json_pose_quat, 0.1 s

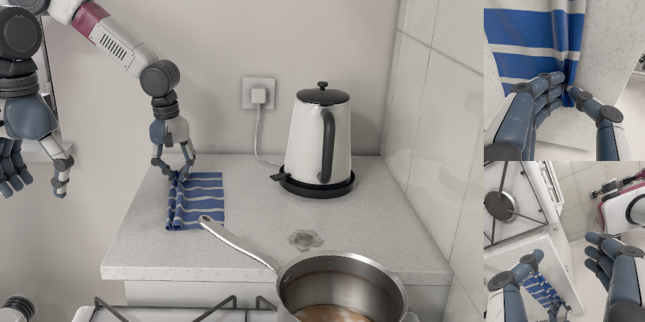R 508 -174 1083, 0 0 -100, -96 27 0, 60, tips 0 -40 145, 23 38 147, 0 38 147, -23 38 147. L 665 187 930, 10 1 -99, -99 -7 -10, 10, tips 0 16 145, 23 -9 147, 0 -12 147, -23 -10 147. Camera 843 -807 1416, -2 91 -41, 100 2 0
{"right": {"position": [0.508, -0.174, 1.083], "rotation": [0.001, -0.604, 0.797, -0.002], "gripper": 0.060, "thumb": [0.000, -0.040, 0.145], "index": [0.023, 0.038, 0.147], "middle": [0.000, 0.038, 0.147], "ring": [-0.023, 0.038, 0.147]}, "left": {"position": [0.665, 0.187, 0.930], "rotation": [0.038, -0.730, 0.682, -0.035], "gripper": 0.010, "thumb": [0.000, 0.016, 0.145], "index": [0.023, -0.009, 0.147], "middle": [0.000, -0.012, 0.147], "ring": [-0.023, -0.010, 0.147]}}

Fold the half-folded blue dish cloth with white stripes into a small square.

{"right": {"thumb": [0.000, -0.039, 0.145], "index": [0.023, 0.038, 0.146], "ring": [-0.023, 0.038, 0.146]}, "left": {"position": [0.664, 0.188, 0.929], "rotation": [0.039, -0.730, 0.682, -0.036], "gripper": 0.000, "thumb": [0.000, 0.011, 0.145], "index": [0.023, -0.003, 0.147], "middle": [0.000, -0.006, 0.147], "ring": [-0.023, -0.004, 0.147]}}
